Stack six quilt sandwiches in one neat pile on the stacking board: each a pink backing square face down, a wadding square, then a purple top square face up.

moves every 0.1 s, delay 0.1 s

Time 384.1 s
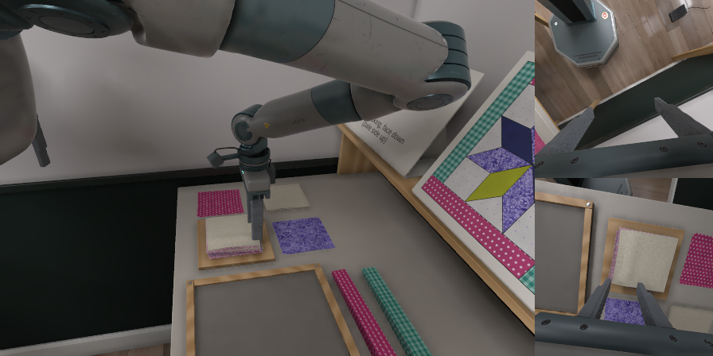C531 R499637418501600501481500598054e557527369 L350604442500600499401501516128e282568401

R564516507
R560519507
R548523506
R533525504
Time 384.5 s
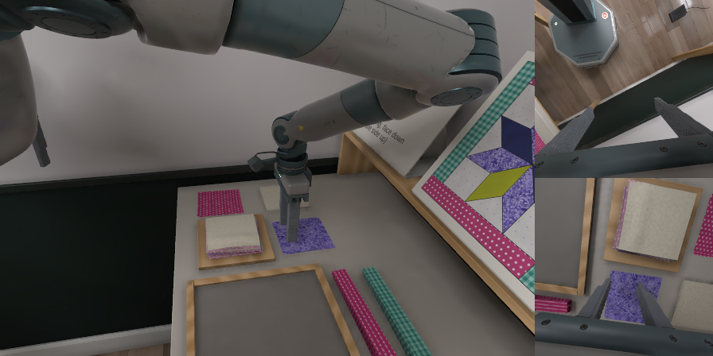C531 R519642420500600500481500598054e560525364 L350604442500600499401501516128e282568401

R517520502
hold
R502504500
hold
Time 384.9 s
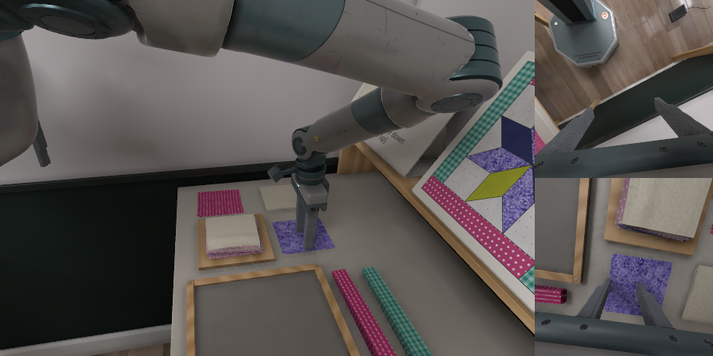C531 R525648421500600500481500598054e559527364 L350604442500600499401500516128e282568401

hold
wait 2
R499499500
R499500501
R500500502
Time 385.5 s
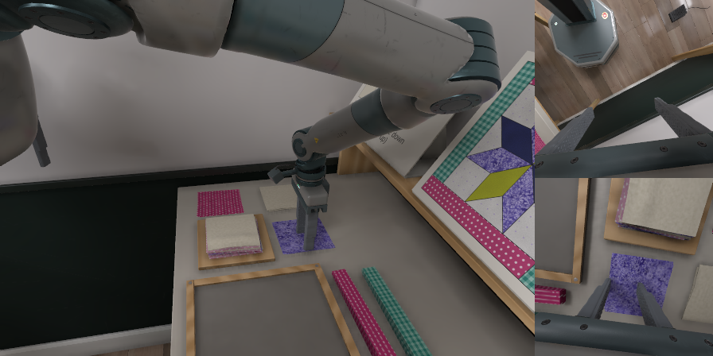C531 R525649422501600501481500598054e559527364 L350604442500600499401500516128e282568401

R500500502
R500500501
hold
R500500500
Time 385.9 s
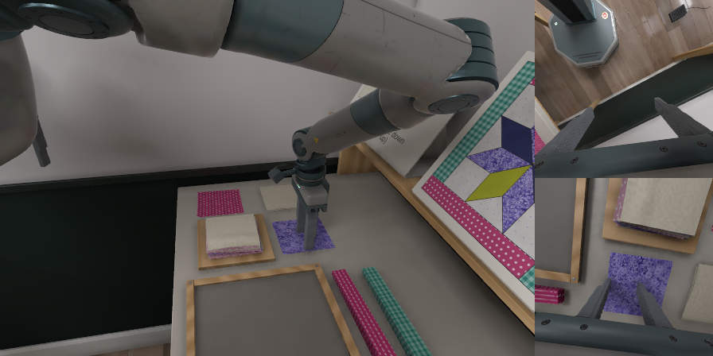C531 R525649422501600501481500598054e558528365 L350604442500600499401500516128e282568401

hold
R500501499
hold
R499501499
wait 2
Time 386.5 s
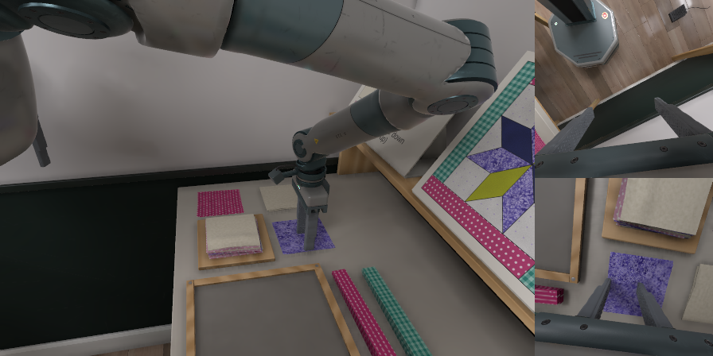C531 R525650422501600501481500598054e558528365 L350604442500600499401500516128e282568401

R499500500
hold
R500500499
R500499499
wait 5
R500499499500500500490
R500499499500500500490
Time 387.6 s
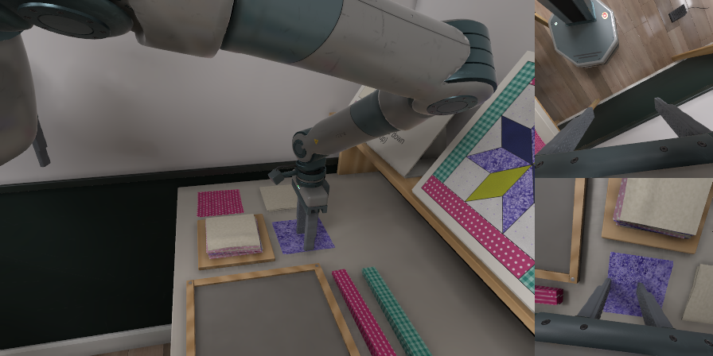C531 R525650422501600501481500598052e558528365 L350604442500600499401500516128e282568401

hold
hold
R499499499500500500490
R499499499500500500490
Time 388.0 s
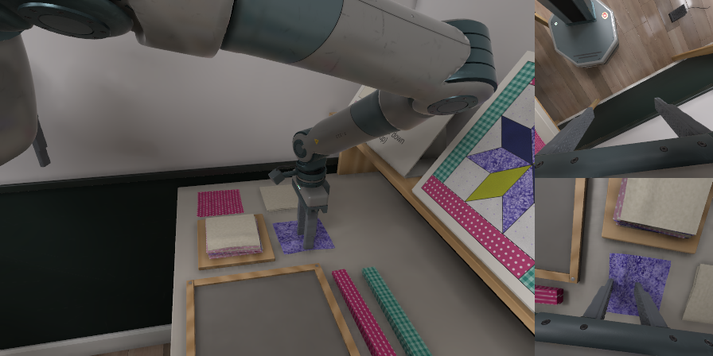C531 R525650422501600501481500598039e558528365 L350604442500600499401500516128e282568401

R499499499500500500504
hold
R499499499500500500492
hold
hold
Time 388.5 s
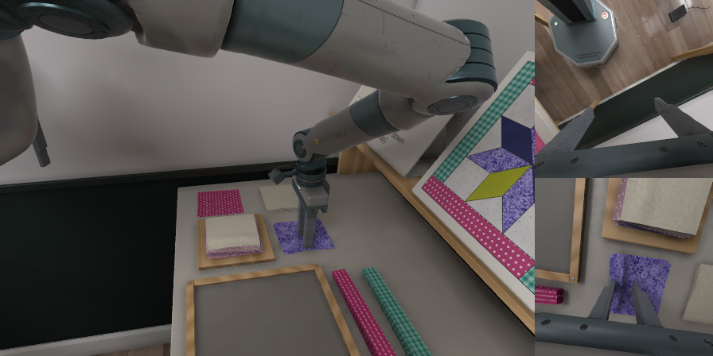C531 R525650422501600500481500598027e558528365 L350604442500600499401500516128e282568401

hold
R500499500500500500490
R500499500500500500490
R500499500500500500503
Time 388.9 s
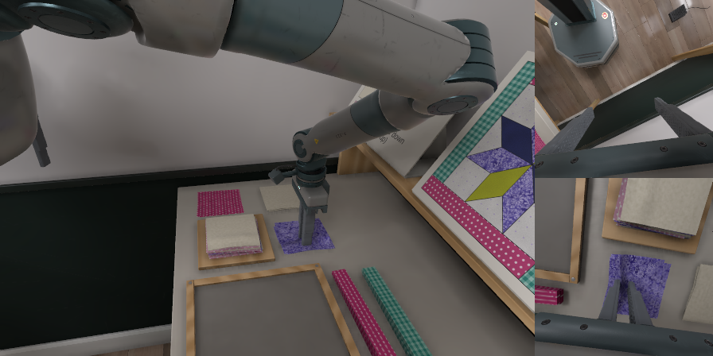C531 R525650422500600500481500598017e558528365 L350604442500600499401500516128e282568401

hold
R499499499500500500492
hold
hold
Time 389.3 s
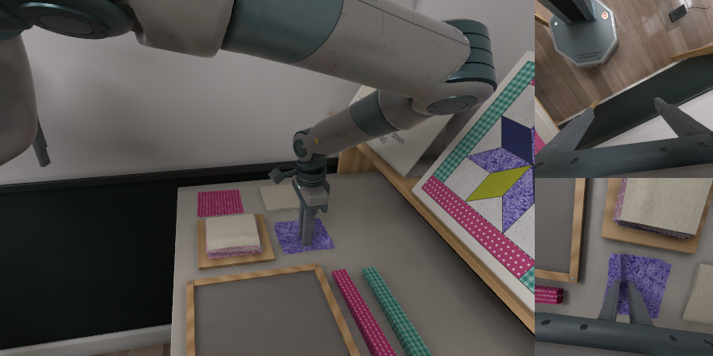C531 R525650422500600500481500598007e558528365 L350604442500600499401500516128e282568401

R500500499500500500503
R500500499500500500495
R500499499500500500495
hold
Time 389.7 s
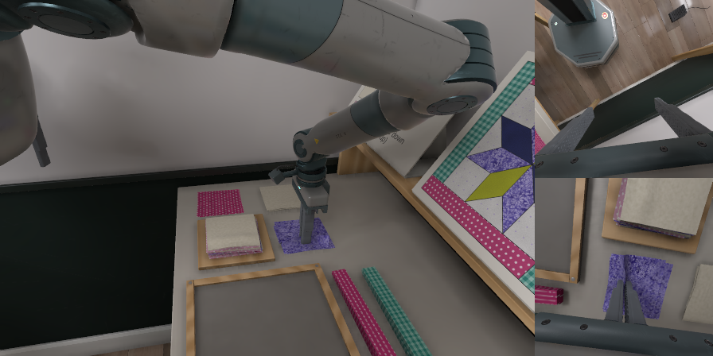C531 R525650422500600500481500598002e558528365 L350604442500600499401500516128e282568401

hold
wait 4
R499489500
R499477500
R498464500
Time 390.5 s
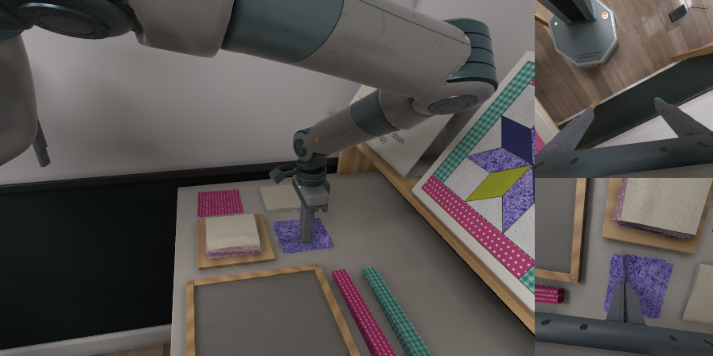C531 R525648422500600500481500598002e559527364 L350605442500600499401500516128e282568401

R498457500
R498452503
R497449506
R498449509
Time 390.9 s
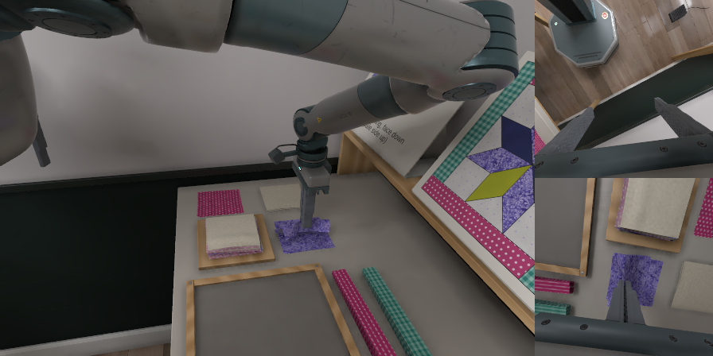C531 R525634423500600501481499598002e562520361 L350604442500600499401500516128e282568401

R498452511
R498457511
R498463510
R498474507
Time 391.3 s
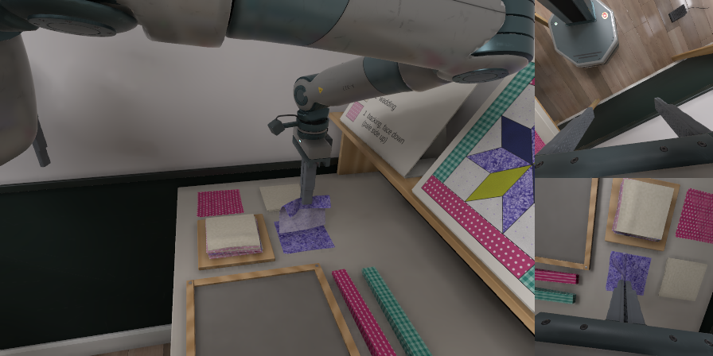C531 R524620427500600500481500598002e563515360 L350605442500600499401500516128e282568401

hold
hold
hold
hold
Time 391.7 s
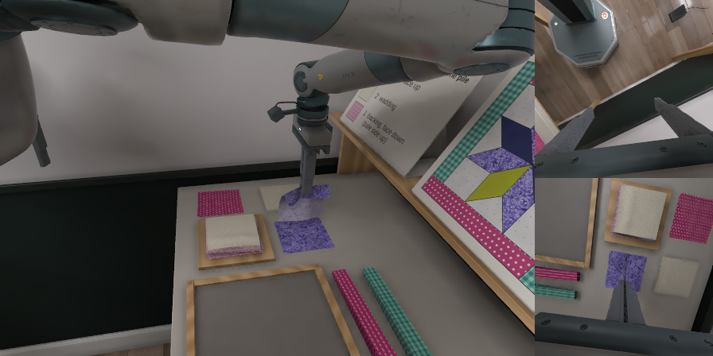C531 R524616428500600500481500598002e563514360 L350604442500600499401500516128e282568402

hold
hold
hold
hold
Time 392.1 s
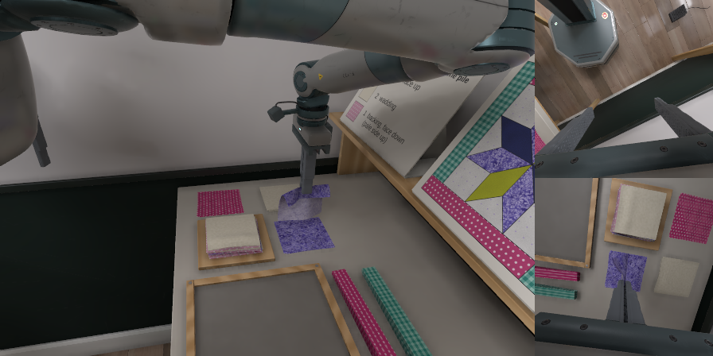C531 R524616428500600500481500598002e563514360 L350604442500600499401500516128e282568401

hold
hold
hold
hold
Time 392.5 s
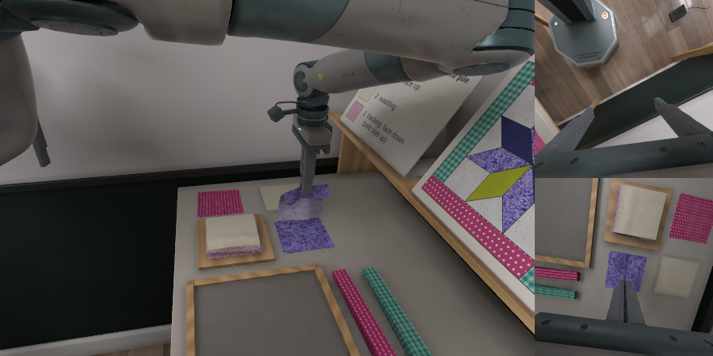C531 R524616428500600500481500598002e563514360 L350604442500600499401500516128e282568401

hold
R498498500e499497505
R491497503500501500500
R482496508500502500500
R472496512501503499500
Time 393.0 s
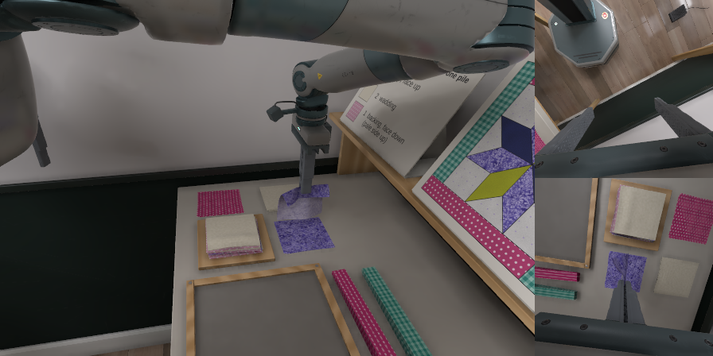C531 R522616429500600500481500598002e563514362 L350604442500600499401500516128e282568401

R465496514501504499500
R460497515
R457498515500504500500
R454499514
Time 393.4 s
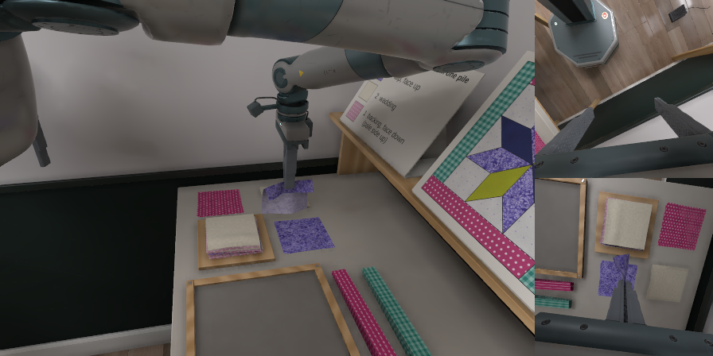C531 R511615434501600501485499599002e559516371 L350605442500600499401500516128e282568402

R451499513500502500500
R446499512e478509539
R442500511
R441502510
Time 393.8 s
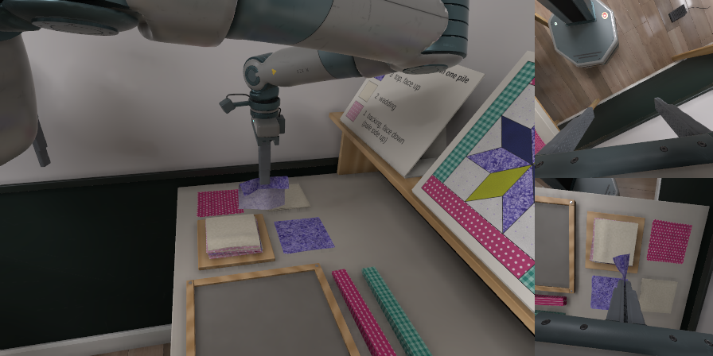C531 R495615438501600500487500599002e553519382 L350604442500600499401500516128e282568401

R444504508
R455506505
R468510501
R483517497
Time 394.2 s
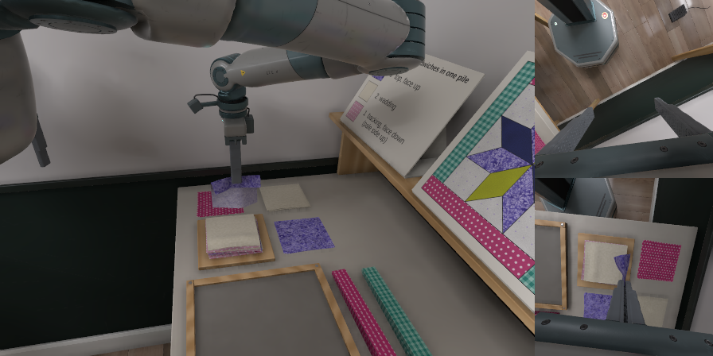C531 R480617440501600500487500599002e545523392 L349605442500600499401501516128e282568401

R494523492
R500527487498500500500
R502527482495500500500e495512501
R503526477490500499500
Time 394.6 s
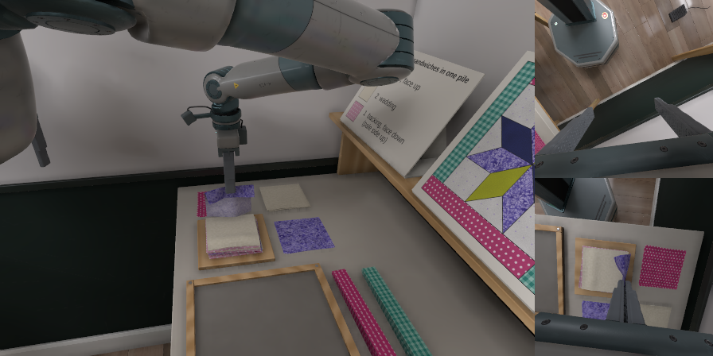C531 R478625437501600499487502599002e543528392 L350605442500600499401501516128e282568401

R503524473485500498500
R503523470482500498500
R502521469480501497500
R502518471479501498500
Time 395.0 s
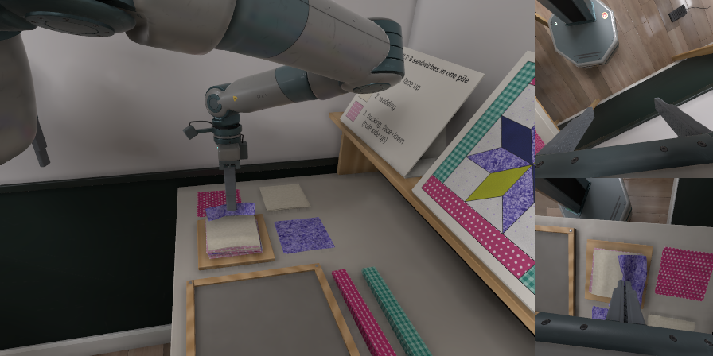C531 R479633428504598481487519597002e540531395 L349605442500600499401501516128e282568401

R502514474480500498500
R502511479483500498500
R501508484487500498500
R501504490
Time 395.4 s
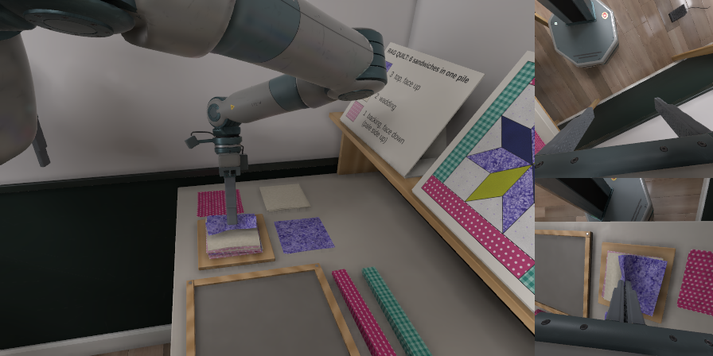C531 R480637421506592462488538592002e535535399 L350605442500600499401501516128e282568401

R500501494496500499500
hold
hold
hold
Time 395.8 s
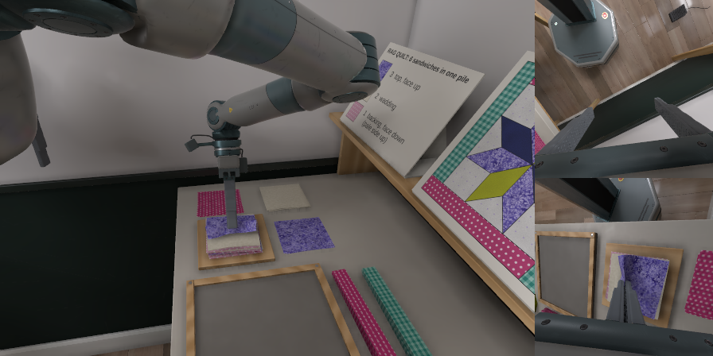C531 R480638420507591459489541590002e534536399 L349605442500600499401501516128e282568401

hold
hold
R501500500
hold
hold
R501500499
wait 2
R500502499503500501500
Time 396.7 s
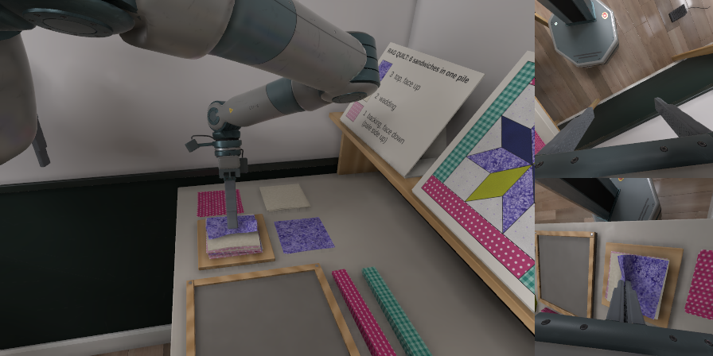C531 R480638420506591459489541590002e534536399 L349605442500600499401501516128e282568401

R500504498506499501500
R500506498511499502500
R500507498515499502500
R500507499518499503500
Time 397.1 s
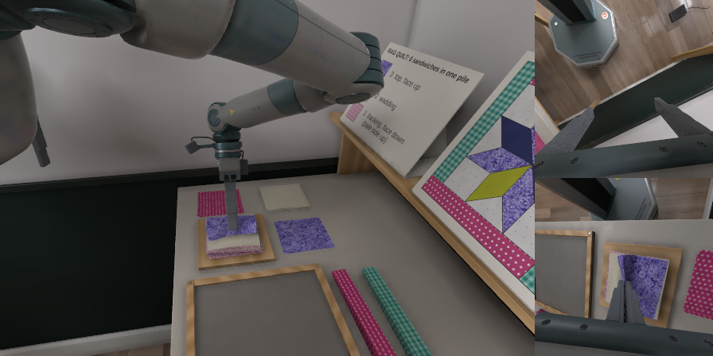C531 R480639420506594466488535593002e537536396 L349605442500600499401501516128e282568401

R499506498520499503500
R500505497522499504500
R500503496523499504500
R500502496518499503500
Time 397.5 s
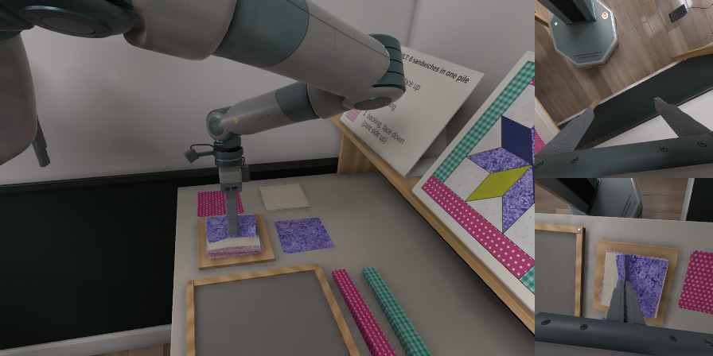C531 R480642420503599487486514598002e544536387 L349605442500600499401501516128e282568401

hold
hold
hold
R499499500
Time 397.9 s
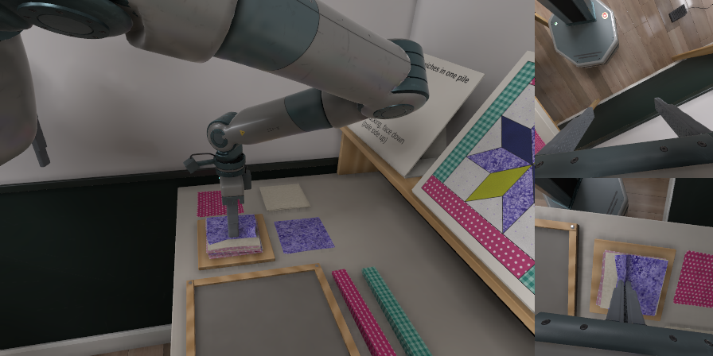C531 R480642419501600499485501599002e547536383 L350604442500600499401501516128e282568401

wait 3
R499499499
hold
hold
R500499498501500500500
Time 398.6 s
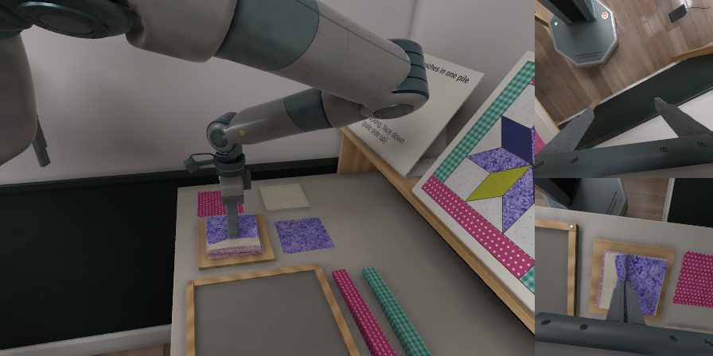C531 R480642419501600499485501599002e547536383 L350605442500600499401501516128e282568401

hold
R500499498502500500500
R500499498e501497501
hold
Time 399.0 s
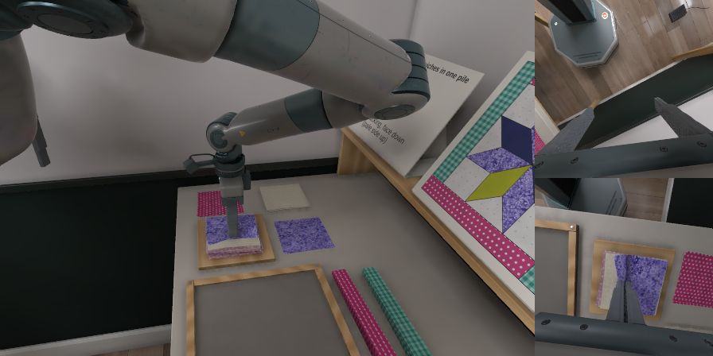C531 R480642419501600500485500599002e547536382 L350605442500600499401501516128e282568401

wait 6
R500500499
hold
hold
R500500499
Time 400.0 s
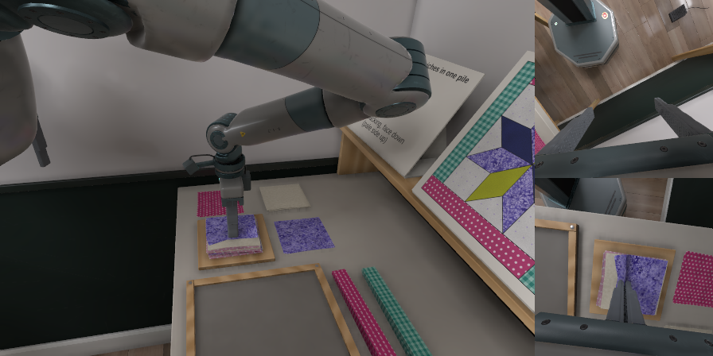C531 R480642419501600501485499599002e547536382 L350605442500600499401501516128e282568401

hold
R500501499
hold
R500501500
R499501500
R499501499
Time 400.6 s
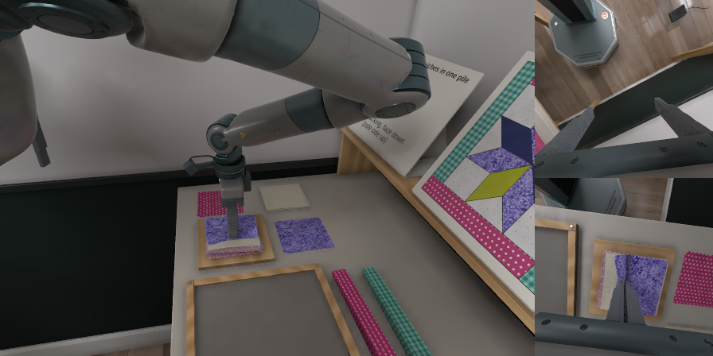C531 R480643419501600501485499599002e547536382 L350605442500600499401501516128e282568401

hold
hold
R500501499
R500499499
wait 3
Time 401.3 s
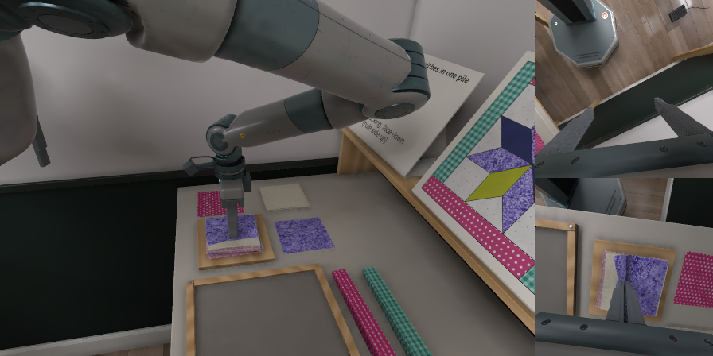C531 R480643419501600501485499599002e547536382 L350605442500600499401501516128e282568401

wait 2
R500500498500500500504
R500500497500500500506
hold
R500500497500500500504
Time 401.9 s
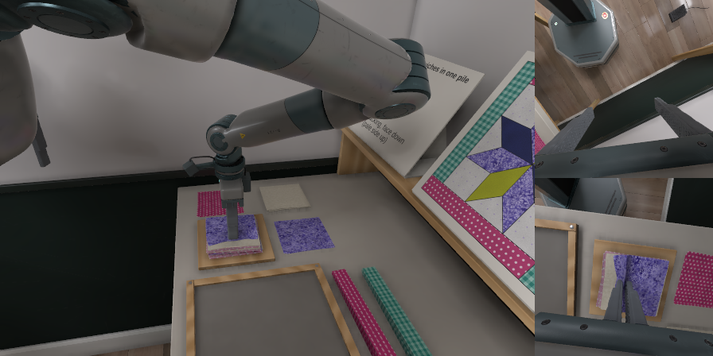C531 R480643419501600501485499599007e547536382 L350605442500600499401501516128e282568401

R500500497
R500500497500500500503
R500500497
R501499497500500500504
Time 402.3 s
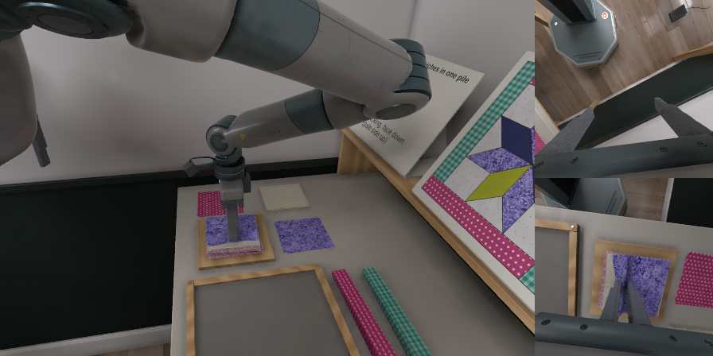C531 R480643418501600501485499599014e547536382 L350605442500600499401501516128e282568401

R501499497
R501499497
hold
hold
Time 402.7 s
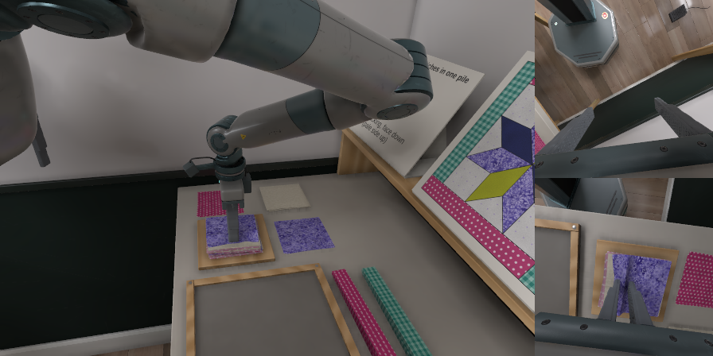C531 R481643417501600501485499599017e547536381 L350605442500600499401501516128e282568401

hold
R500500498500500500505
hold
hold
R500500498500500500495
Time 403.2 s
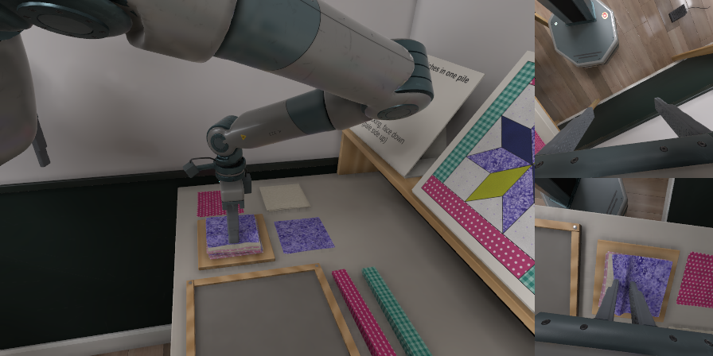C531 R481643417501600501485499599022e548536381 L350605442500600499401501516128e282568401

hold
hold
hold
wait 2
R500500499500500500503
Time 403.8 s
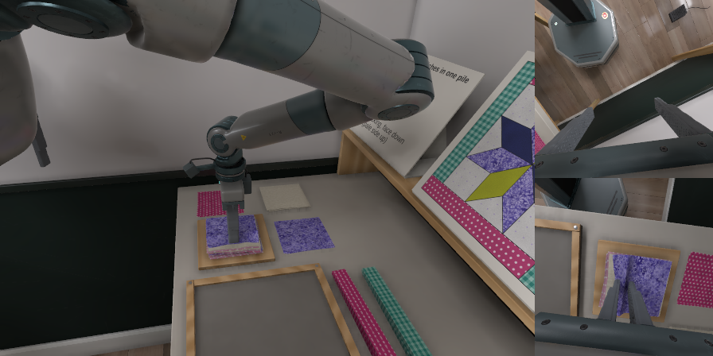C531 R481643417501600501485499599017e548536381 L350605442500600499401501516128e282568401

R500500498500500500506
hold
R501500497500500500504
hold
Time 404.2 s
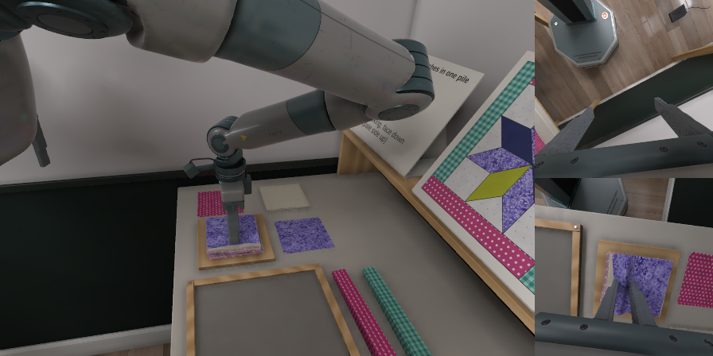C531 R481643416500600501485500599027e548536381 L350605442500600499401501516128e282568401

R501500497500500500503
R500500497
R500500497500500500503
R500500497
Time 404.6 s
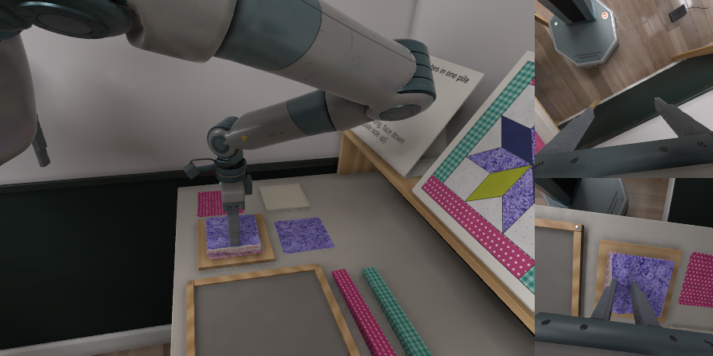C531 R481643416500600501485500599033e548536380 L350605442500600499401501516128e282568401

R500500497500500500504
R500500496
hold
hold
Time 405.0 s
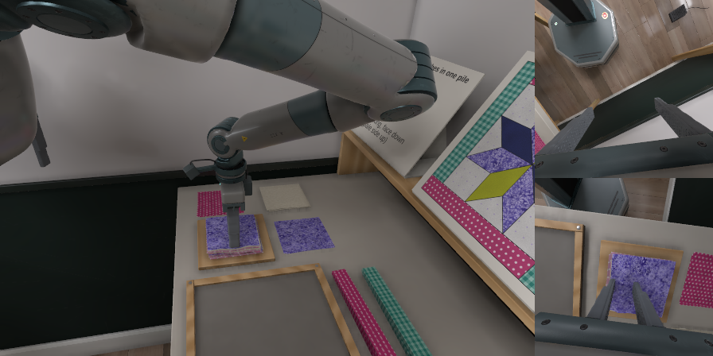C531 R481643415500600501485499599037e548536380 L350605442500600499401501516128e282568401

hold
hold
R499494498500499500517
R499488499501498500500
R498484502501496500500
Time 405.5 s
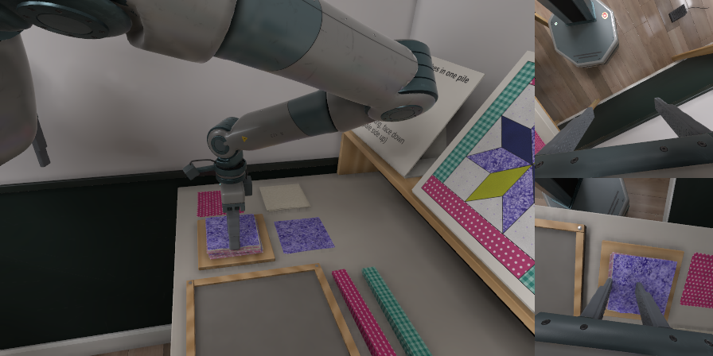C531 R481642415500600501484499599054e549536380 L350605442500600499401501516128e282568401

R498484506501493500500
R498487511500489500500
R498490515500486499500
R497491520499482499500
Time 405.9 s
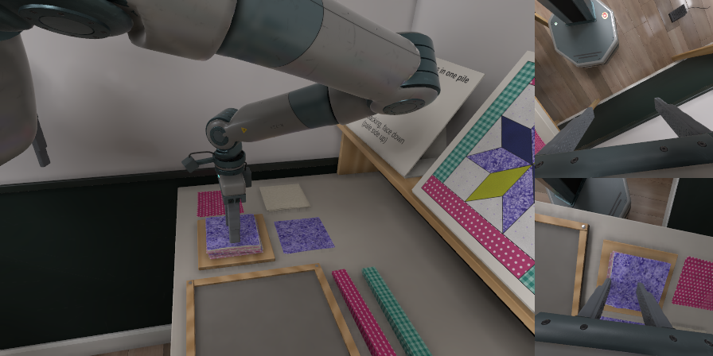C531 R480638418500600501474499597054e549533381 L350604442500600499401501516128e282568401

R496492524499479500500
R496493526500477500500
R496495527500476500500
R495497525500476500500
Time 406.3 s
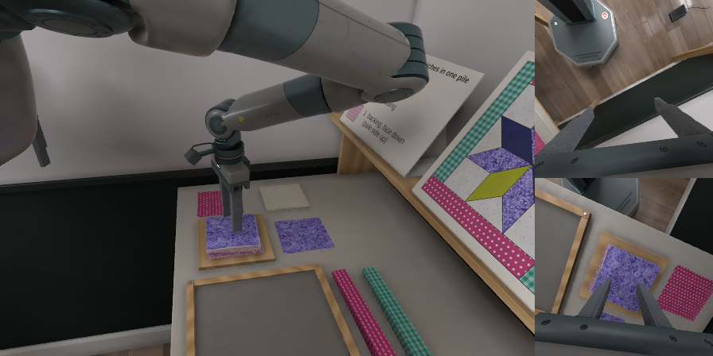C531 R479636425500600501452499588054e546531388 L350605442500600499401501516128e282568401

R496498524500476500500e488491522
R496499523500477500500
R497499522500477500500
R497499521500477500500
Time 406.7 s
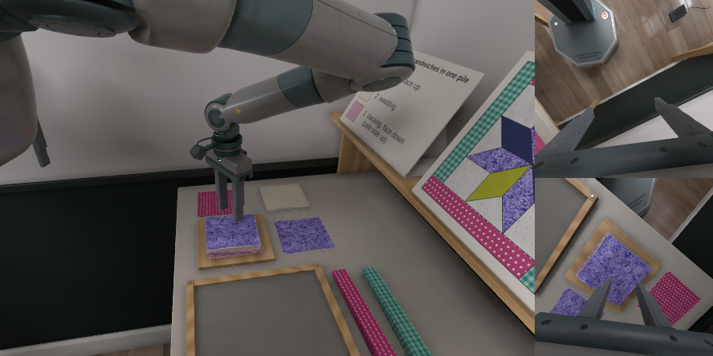C531 R478636433500600501432500573054e542528394 L350605442500600499401501516128e282568402

R497500520500477500500
R497500520501477500500
R497501520501477500500
R497501520501477500500
